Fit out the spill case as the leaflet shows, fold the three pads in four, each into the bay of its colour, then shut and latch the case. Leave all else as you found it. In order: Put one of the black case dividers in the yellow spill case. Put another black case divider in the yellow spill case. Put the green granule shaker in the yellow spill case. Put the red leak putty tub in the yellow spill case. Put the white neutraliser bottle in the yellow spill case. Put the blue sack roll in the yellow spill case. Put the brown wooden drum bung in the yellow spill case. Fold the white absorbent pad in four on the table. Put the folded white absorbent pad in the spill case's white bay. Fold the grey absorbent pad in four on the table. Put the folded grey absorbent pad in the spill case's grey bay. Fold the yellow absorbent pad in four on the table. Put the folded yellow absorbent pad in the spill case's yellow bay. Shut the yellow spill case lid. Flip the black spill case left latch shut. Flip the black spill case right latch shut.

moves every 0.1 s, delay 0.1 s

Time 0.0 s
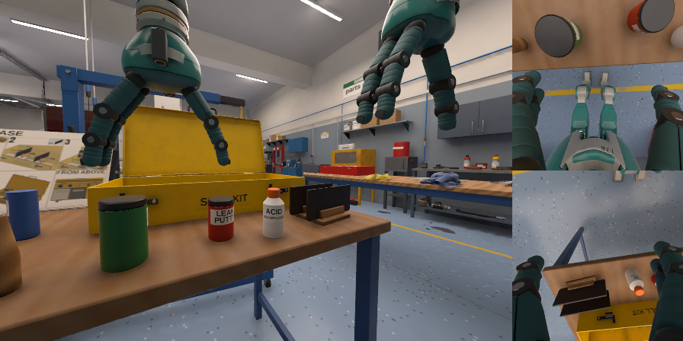C503 R551486305500600500406500466126t500425646i512574647m488574647e618435274 L470499307500600500594500534126t500575645i512426647m488426647e407446268 E480503

hold
E509500
E532501
E565503
E598504
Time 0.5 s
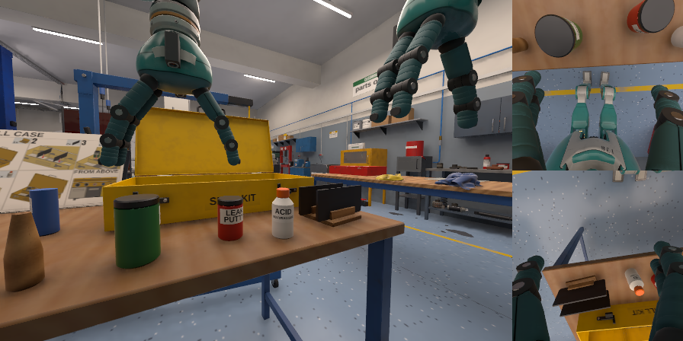C503 R554486303500600500405500470126t500425646i512574647m488574647e620435269 L474499308500600500595500530126t500575645i512426647m488426647e409446272 E483503

E622505
E633506
E630506
E613505
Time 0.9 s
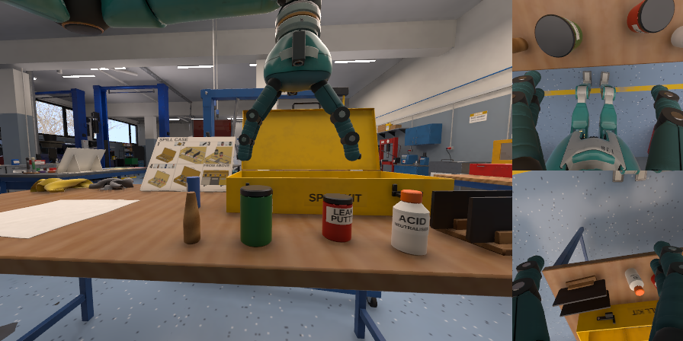C504 R586485263500600500403500525126t500425646i512574647m488574647e625435199 L520498309500600500597500476126t500575645i512426647m488426647e446446313 E514504

E583503
hold
hold
hold
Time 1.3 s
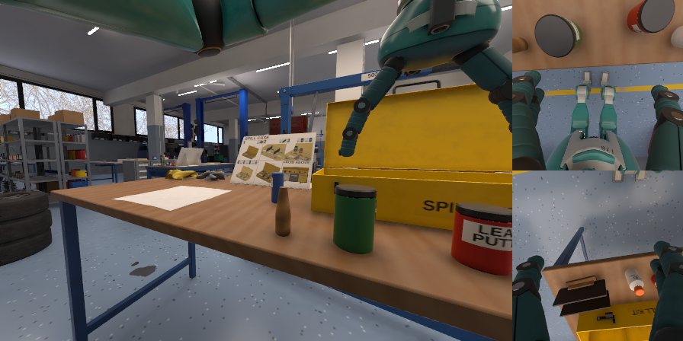C505 R593485233500600500417500555126t500425646i512574647m488574647e609434160 L546498298500600500583500445126t500575645i512426647m488426647e477445326 E534505

hold
hold
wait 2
R500498500 L500498500
R500492499e497491498 L500491500e500499500
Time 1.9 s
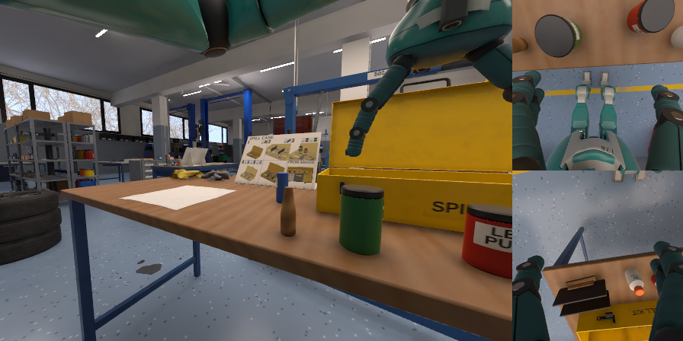C505 R593485230500600500418500557126t500425646i512574647m488574647e607434157 L548498297500600500582500443126t500575645i512426647m488426647e480445326 E535505

R499483499501500499500e492477495 L499481499501500499500e500494498
R498475499502500499500e487465493 L499474499502500499500e499486494
R498471498e483460493 L499471499e498481491
R499473498e483460495 L500473499500500500500e497481490
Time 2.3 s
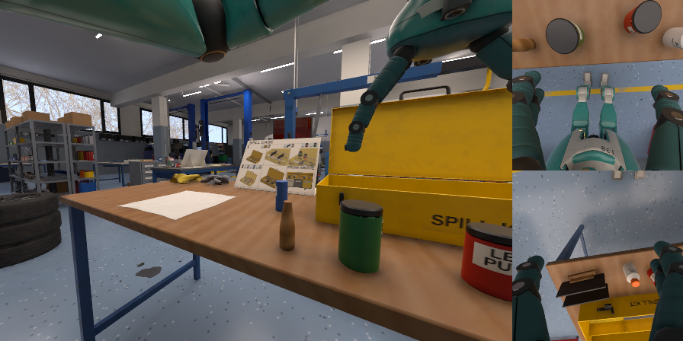C505 R592484229501600501418500557126t500425646i512574647m488574647e603432155 L547496296501600502582500443126t500575645i512426647m488426647e479449324 E535505

R500477499500500499500e482461496 L500477500500500499500e496481489
R501482500e482462497 L500482500e495481488
R501485501500500500500e482464500 L500486500e495484486
R501490502499500501500e481465504 L501492501499500501500e496488484
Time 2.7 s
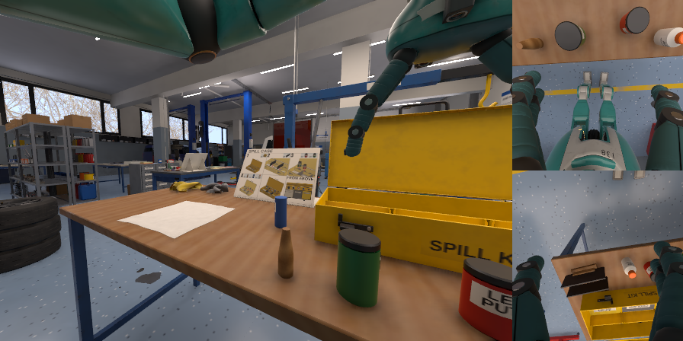C505 R591486228502600502418501557126t500425646i512574647m488574647e594427152 L546498295502600502582500443126t500575645i512426647m488426647e476452319 E535505

R502500503498500502500e489477508 L501502502498500502500e499498489
R502505503 L501508502
hold
hold
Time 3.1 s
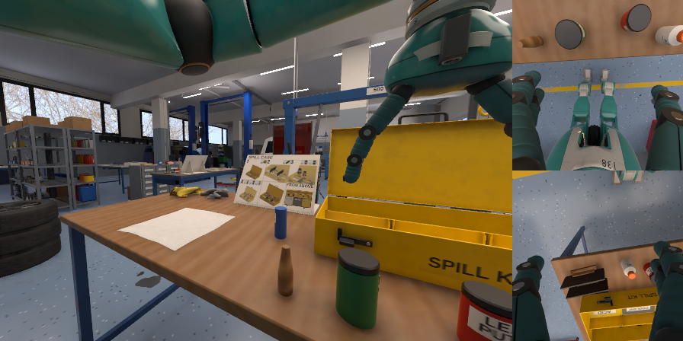C505 R592493229499600499418500557126t500425646i512574647m488574647e589425155 L547507295500600500582500443126t500575645i512426647m488426647e476459314 E535505

hold
hold
B504498501
B514492504
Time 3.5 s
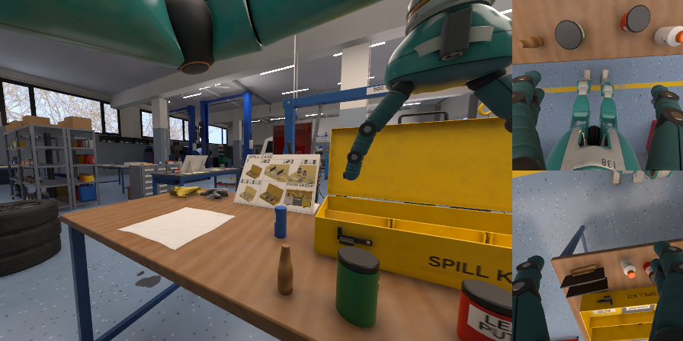C505 R592492229500600500418500557126t500425646i512574647m488574647e589425154 L547505295500600500582500443126t500575645i512426647m488426647e476458314 E535505

B525486508
B536480511
B544476513
R502500501 B550473515
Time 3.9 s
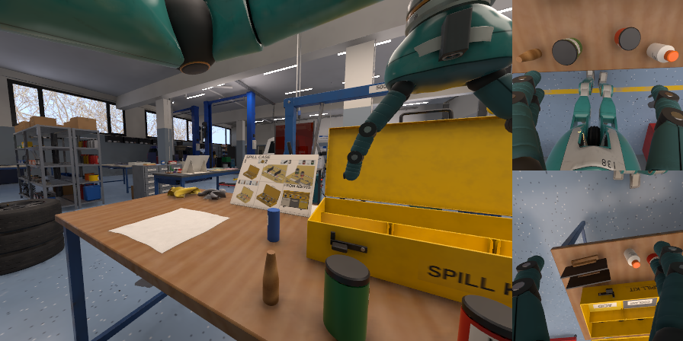C505 R592492229500600500418500557126t500425646i512574647m488574647e587425153 L547505295500600500582500443126t500575645i512426647m488426647e474458313 E535505

B553471516
B554470517
B552471516
B548474514
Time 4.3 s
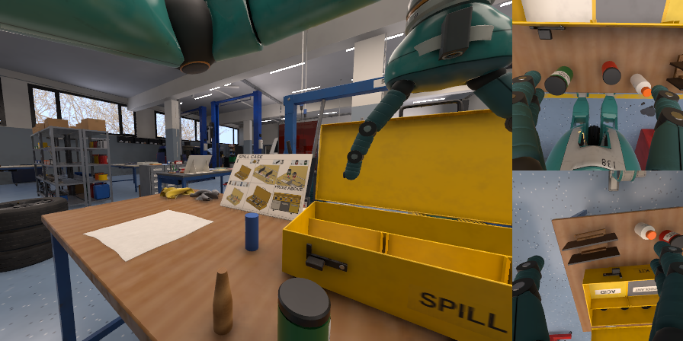C505 R592492228500600500418500557126t500425646i512574647m488574647e586425152 L547505295500600500582500443126t500575645i512426647m488426647e473458313 E535505

B541478512
B532482510
B522488507
B511494504
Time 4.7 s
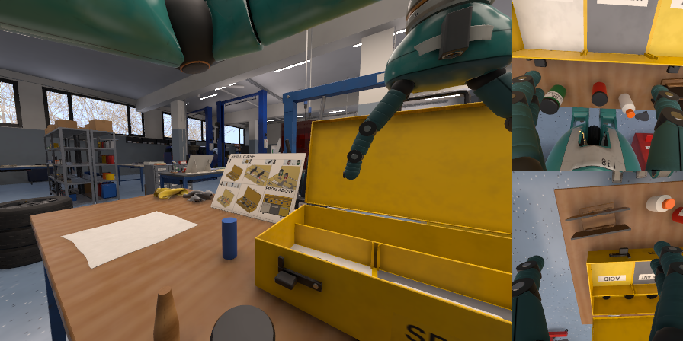C505 R592492228500600500418500557126t500425646i512574647m488574647e587425153 L547505295500600500582500443126t500575645i512426647m488426647e474458313 E535505

hold
hold
hold
hold
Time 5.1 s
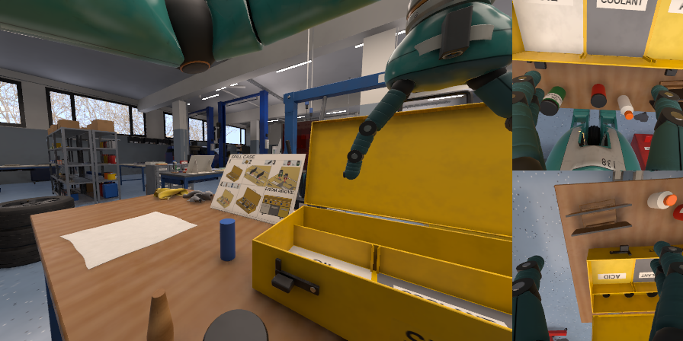C505 R592492228500600500418500557126t500425646i512574647m488574647e590425154 L547505295500600500582500443126t500575645i512426647m488426647e476458314 E535505

hold
hold
hold
hold
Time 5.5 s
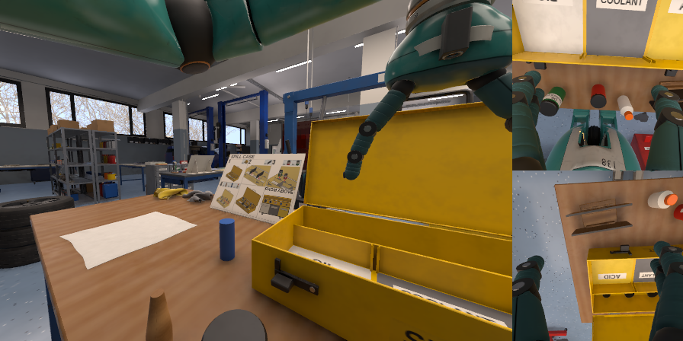C505 R592492228500600500418500557126t500425646i512574647m488574647e589425154 L547505295500600500582500443126t500575645i512426647m488426647e475458314 E535505

hold
hold
E490508
E465526
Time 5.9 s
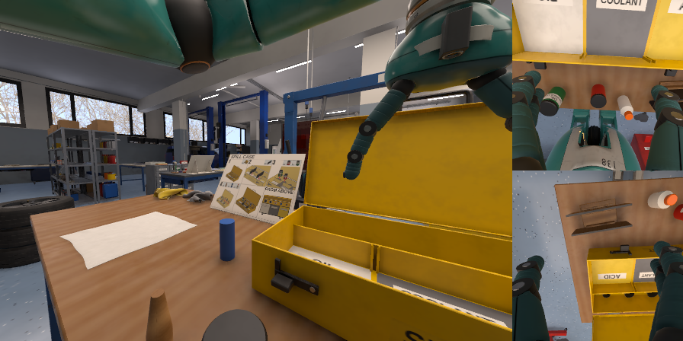C505 R592492229500600500418500557126t500425646i512574647m488574647e589425154 L547505295500600500582500443126t500575645i512426647m488426647e475458314 E535505

E433549
E405568
E393576
E401570
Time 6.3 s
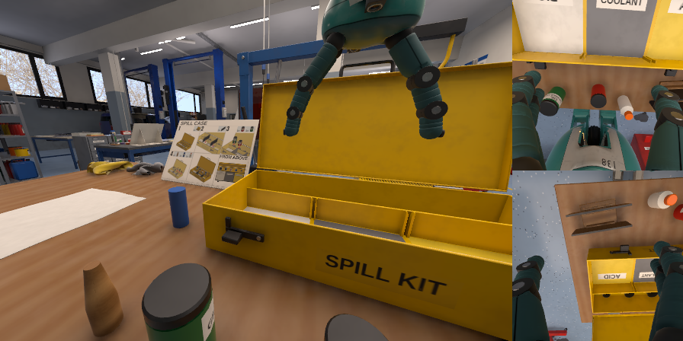C517 R587487255500600500405500531126t500425646i512574647m488574647e607420183 L525500305500600500595500469126t500575645i512426647m488426647e451453302 E518517

E428551
hold
hold
hold
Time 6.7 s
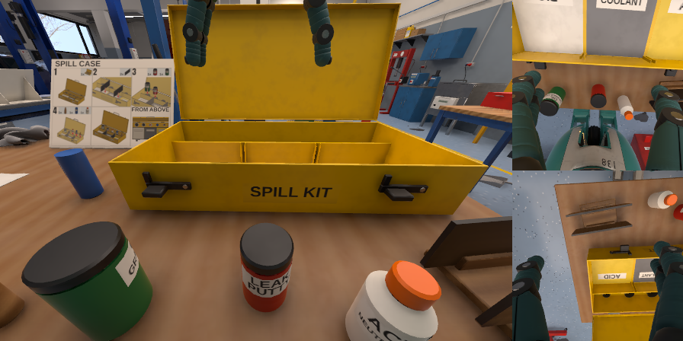C529 R575482279500600500400500502126t500425646i512574647m488574647e615415216 L501495309500600500600500498126t500575645i512426647m488426647e431448285 E501529

hold
hold
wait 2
R500503499500504500500t500508500i500492500m500492500 L496501497499496500500t500492500i500509500m500509500
R500507498500508500500t500512500i500488500m500488500e504504501 L491502493499492499500t500488500i500512500m500512500
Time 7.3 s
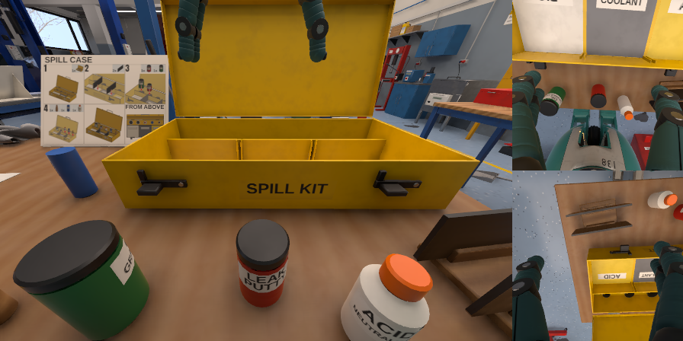C530 R574482281500600500400500501126t500425646i512573647m488573647e615415218 L499495309500600500600500501126t500575646i512426647m488426647e430448284 E500530

R500511497500512500500t500511500i500489500m500489500e507508502 L486502489498488498500t500489500i500511500m500511500
R500513497500515500500t500508499i500490499m500490499e505506502 L483501487498485498500t500494502i500504501m500504501
R500515497500516500500t500507500i500489500m500489500 L483502487498484498500t500502500i500502500m500502500
R500515497500516500500t500506500i500489500m500489500 L483502486497484498500t500501499
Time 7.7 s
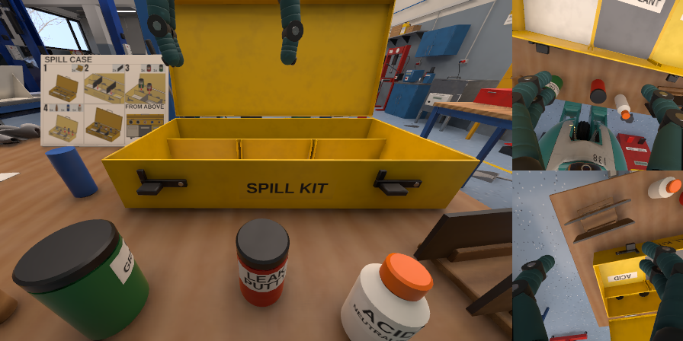C530 R574487279500600500402500521101t500439646i512558647m488558647e617417219 L493496304503600498598498521108t500563647i512438647m488438647e422448283 E500530

R500516496500516500500t500506500i500488500m500488500 L483503486497484498500t500499498
R499515496500516500500t500507500i500489500m500489500 L483501487497484498500t500495500i500503500m500503500
R500514496500516500500t500508500i500489500m500489500 L484501487497484498500t500483502i500513501m500513501
R501514496500516500500t500508500i500488500m500488500 L484503486498483498500t500495501i500503500m500503500
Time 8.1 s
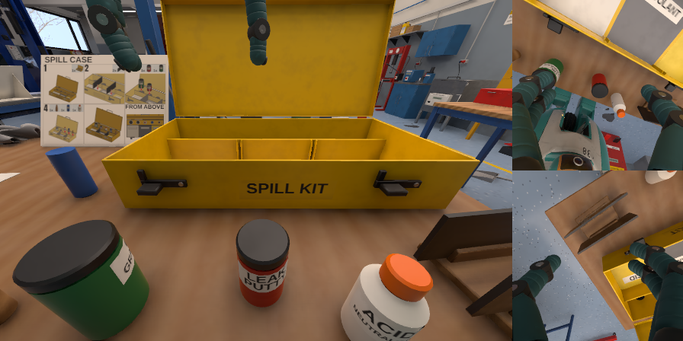C530 R574494278500600500410500544080t500447646i512544647m488544647e617417219 L485496298507600495590496544102t500561646i512441647m488441647e412449280 E500530

R500514496500516500500t500509500i500488500m500488500 L483503485497483498500t500504499i500496499m500496499
R499515496500516500500t500509500i500488500m500488500 L483502485497484498500
R500515496500516500500t500509500i500488500m500488500e502503502 L482502486498484498500
R500514496500516500500t500511500i500494500m500494500e506507503 L482502487497484498500
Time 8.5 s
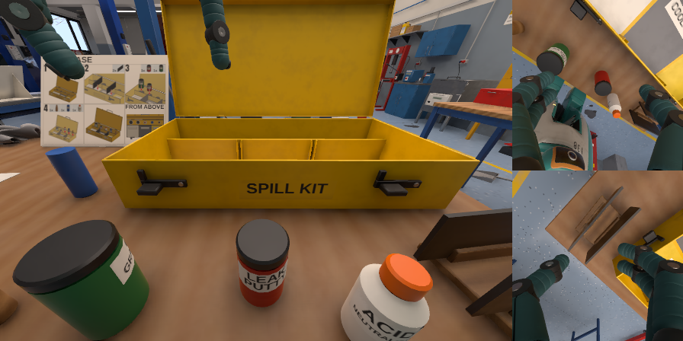C530 R574500276500600500424500565055t500458646i512530647m488530647e616417219 L478497292512599495575495566103t500561646i512441647m488441647e402449275 E500530

R500515496500515500500t500512500i500495500m500495500 L483502486497484498500
R500515496500515500500t500512500 L483501485498484498500
R500516496500516500500t500503499i500496499m500496499 L482503484497484498500
R500515497500516500500t500511496i500489497m500489497e501503504 L482502485497484497500
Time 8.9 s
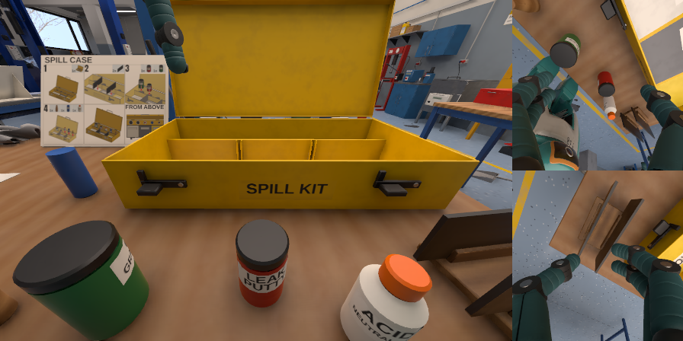C530 R574507274500600499442500581035t500472646i512524647m488524647e617418221 L471499285516599494556495583104t500561645i512440646m488440646e391449267 E500530

R500515497500516500500t500504499i500498499m500498499e505506504 L482502487497484498500
R501515496500516500500t500510498i500494499m500494499e503505504 L482503486497484498500
R501514496501516500500t500499502i500505502m500505502e499499502 L483502486498484498500
R500515495500516500500i500505501m500505501e500503505 L483504485497485498500
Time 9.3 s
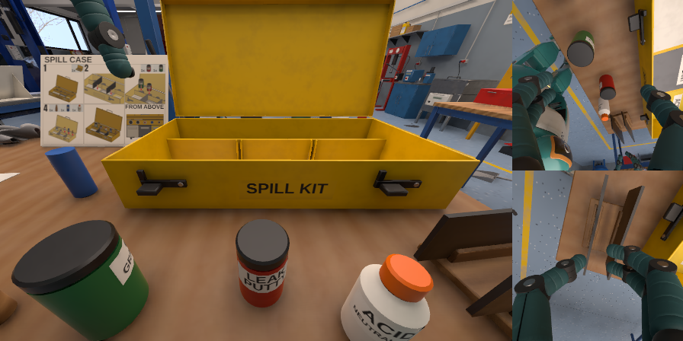C530 R574514273500600500464500593021t500479644i512518645m488518645e617419223 L463499279521598495534497594104t500562645i512440646m488440646e381448258 E500530

R499512497500515500500i500505501m500505501e502506506 L485501486498486498500
R500512497500513500500 L488502488498487498500
R500508498501510500500 L491500491498490499500
R499507498500507500500 L493502493498493499500
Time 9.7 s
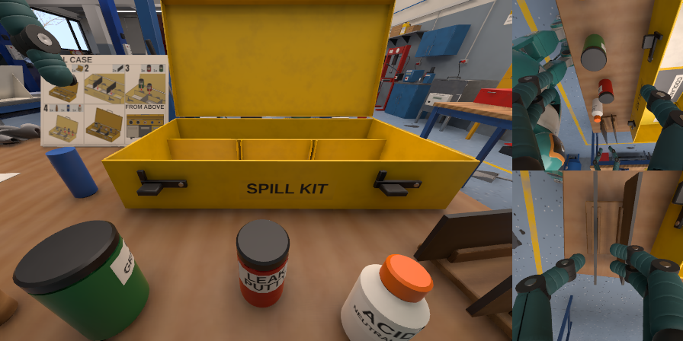C530 R574519271500600500483500599029t500476646i512522646m488522646e618421225 L457500274525597498515499599104t500562645i512440646m488440646e374447246 E500530

R499503499 L496501497
L499500500500499500500
L500499500
hold
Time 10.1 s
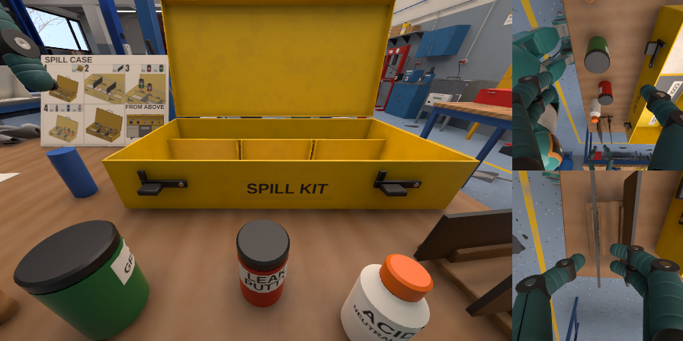C530 R574520271500600500489500599029t500476646i512523647m488523647e617421226 L455501272526597498508500600104t500562645i512440646m488440646e372447243 E500530

R500501500 L500500500
R499508500e502505505
R499515500e503508509
R500520499e503511512
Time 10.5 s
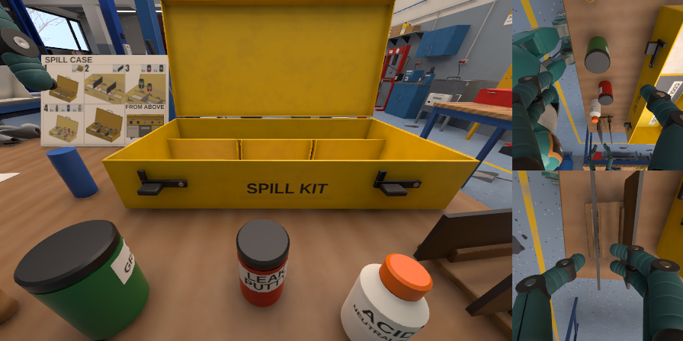C530 R574523271500600500489500599029t500476646i512523647m488523647e617421227 L455501272526597498508500600104t500562645i512440646m488440646e372447243 E500530

R500521499e503511512
R500522499e499508514
R499522499e498507514
R499519499501501500500e501510510 Le500498499
